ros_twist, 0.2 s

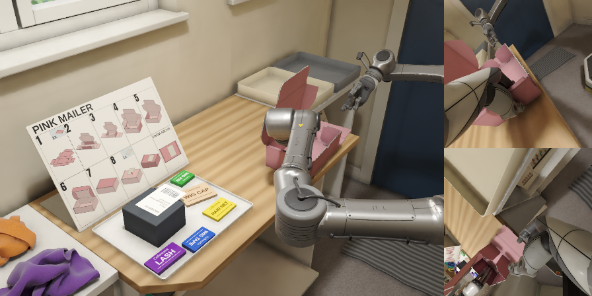R 613 -391 884, 9 100 -3, 25 -5 -97, 33, tips 13 17 134, 16 84 135, 7 47 80, -11 43 72. L 616 38 823, 7 2 -100, 5 100 2, 3, tips 17 -41 134, 24 -60 135, 5 -60 135, -11 -60 131. Base. Camera 169 1100 1591, 48 -71 -52, -83 -56 0

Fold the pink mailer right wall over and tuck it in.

right_twist: {linear: {x: 0.012, y: -0.020, z: -0.026}, angular: {x: 0.15, y: 0.61, z: -0.01}}
right_gripper: {position: 0.033}
right_thumb: {thumb_x: 0.000, thumb_y: 0.000, thumb_z: 0.000}
right_index: {index_x: 0.000, index_y: 0.000, index_z: 0.000}
right_middle: {middle_x: 0.000, middle_y: 0.000, middle_z: 0.000}
right_ring: {ring_x: 0.000, ring_y: 0.000, ring_z: 0.000}
left_twist: {linear: {x: 0.042, y: -0.029, z: 0.000}, angular: {x: -0.01, y: 0.03, z: -0.11}}
left_gripper: {position: 0.000}
left_thumb: {thumb_x: 0.000, thumb_y: 0.000, thumb_z: 0.000}
left_index: {index_x: 0.000, index_y: 0.000, index_z: 0.000}
left_middle: {middle_x: 0.000, middle_y: 0.000, middle_z: 0.000}
left_ring: {ring_x: 0.000, ring_y: 0.000, ring_z: 0.000}
cmd_vel: {linear: {x: 0.000, y: 0.000}, angular: {z: 0.00}}
